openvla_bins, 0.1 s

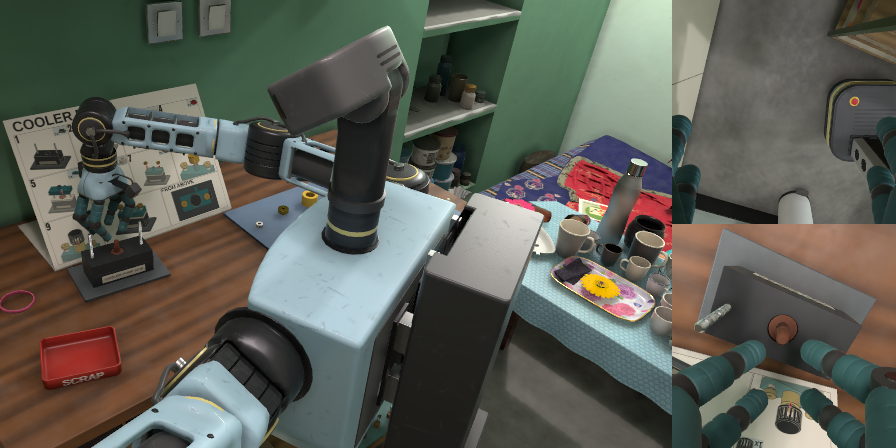R -439 5 1192, -11 83 55, -49 44 -75, 21, tips 19 -19 131, 19 18 131, -19 19 131, -19 -19 131. L -462 282 559, -11 83 55, 44 -45 77, 112, tips 19 66 131, 19 -66 131, -19 -66 131, -19 66 131. Base. Camera 811, 11 -83 -55

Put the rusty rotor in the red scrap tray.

128 130 129 128 128 128 50 128 128 128 128 128 128 128 128 128 128 128 128 128 128 128 128 128 128 255 128 128 128 128 128 128 128 128 128 128 128 128 128 128 128
